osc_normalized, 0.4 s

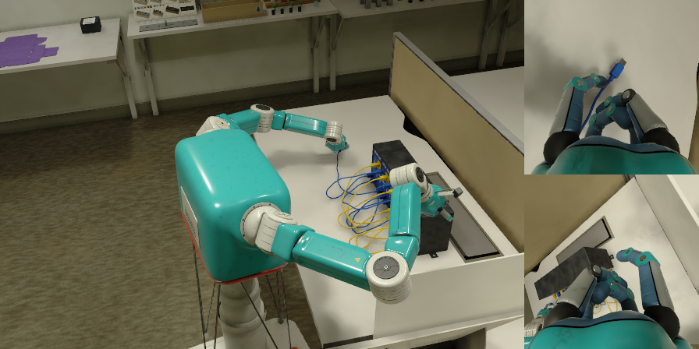R 531 -334 1023, 64 0 -77, -77 0 -64, 0, tips 0 18 96, 18 0 123, 0 -16 66, -18 0 123. L 628 470 751, 39 51 -77, 46 61 64, 0, tips 0 -18 95, 18 0 123, 0 16 67, -18 0 123. Base. Camera -305 -1257 2014, 26 77 -58, 93 -36 -7

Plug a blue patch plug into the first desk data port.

[0.000, 0.000, 0.000, 0.000, 0.000, 0.000, 1.00, 0.000, 0.000, 0.000, 0.000, 0.000, 0.000, 0.000, 0.000, 0.000, 0.000, 0.000, 0.000, 0.116, 0.129, -0.128, 0.000, 0.003, -0.011, 1.00, 0.000, 0.000, 0.000, 0.000, 0.000, 0.000, 0.000, 0.000, 0.000, 0.000, 0.000, 0.000, 0.000, 0.000, 0.000]
